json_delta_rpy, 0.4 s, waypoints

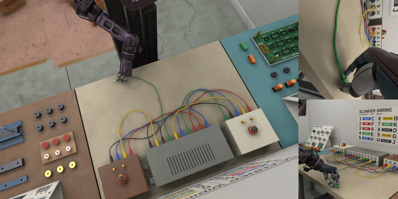R 178 -184 11, -8 -61 -79, 99 -13 0, 7, tips 12 25 104, 13 54 105, 5 37 62, -8 34 55, -18 33 50. Base. Camera 696 -214 965, -34 11 -93, 42 91 -5

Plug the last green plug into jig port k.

{"arm": {"position": {"x": -0.1, "y": -0.2, "z": -1.0}, "rotation": {"roll": 0.1, "pitch": 0.1, "yaw": 0.0}, "grip": 0.00, "thumb": {"thumb_x": 0.0, "thumb_y": 5.8, "thumb_z": 0.1}, "index": {"index_x": 1.0, "index_y": -8.3, "index_z": -0.3}, "middle": {"middle_x": -0.4, "middle_y": 0.2, "middle_z": -0.3}, "ring": {"ring_x": 0.0, "ring_y": 0.0, "ring_z": 0.1}, "little": {"little_x": 0.4, "little_y": 0.0, "little_z": -0.7}}}
